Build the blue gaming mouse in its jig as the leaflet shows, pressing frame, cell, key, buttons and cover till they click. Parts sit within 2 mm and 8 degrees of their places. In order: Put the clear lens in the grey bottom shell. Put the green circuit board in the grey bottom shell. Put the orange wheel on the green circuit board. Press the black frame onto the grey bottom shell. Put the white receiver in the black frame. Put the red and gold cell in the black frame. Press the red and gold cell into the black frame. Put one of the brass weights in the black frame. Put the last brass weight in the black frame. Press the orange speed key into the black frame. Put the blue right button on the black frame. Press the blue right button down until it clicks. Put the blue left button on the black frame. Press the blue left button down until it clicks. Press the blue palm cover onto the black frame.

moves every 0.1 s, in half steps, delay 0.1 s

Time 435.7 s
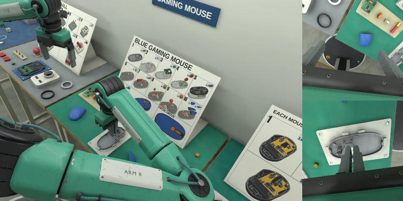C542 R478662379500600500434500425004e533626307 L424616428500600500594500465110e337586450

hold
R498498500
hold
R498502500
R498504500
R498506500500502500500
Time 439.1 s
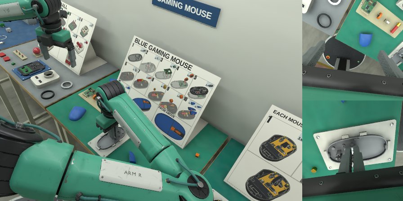C542 R478666380499600500434499425004e533627306 L424616428500600500594500465110e337586450

R498498498500500500508
hold
R498498500500500500497
hold
hold
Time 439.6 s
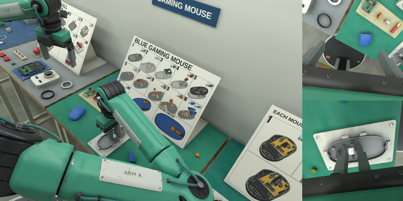C542 R478666380499600500434499425018e533627306 L424616428500600500594500465110e337586450

hold
R496498499500500500497
hold
hold
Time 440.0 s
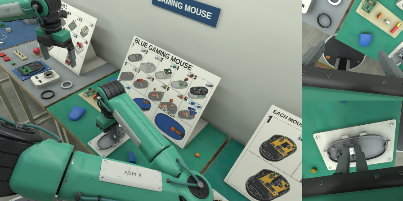C542 R478666380499600500434499425012e533627306 L424616428500600500594500465110e337586450

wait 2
R498490498
R498482498
R498474500
R500466498500500498506
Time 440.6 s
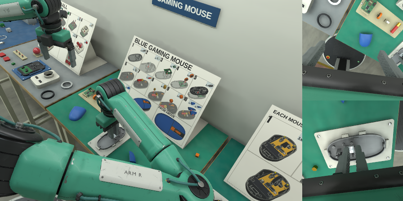C542 R478664379499600500434499425012e533627307 L424616428500600500594500465110e337586450

R512450490
R524438482500498500506
R531444476500490500500
R534458472500480500505
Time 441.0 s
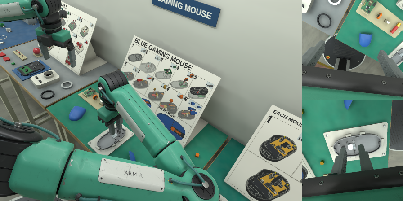C542 R482653377499600500435499424024e535622305 L424616428500600500594500465110e337586450

R531472467500472500500
R529480465500468500506
R529484467500466500500
R530486469500466500505
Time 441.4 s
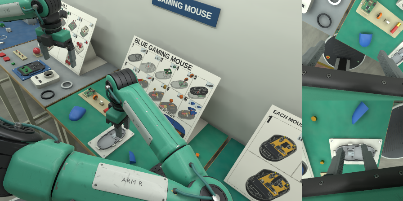C542 R489648371499600500451500413035e536611294 L424616428500600500594500465110e337586450

R532484470500466500500
R534482470500466500506
R532482470500466498500
R528482471500466498505
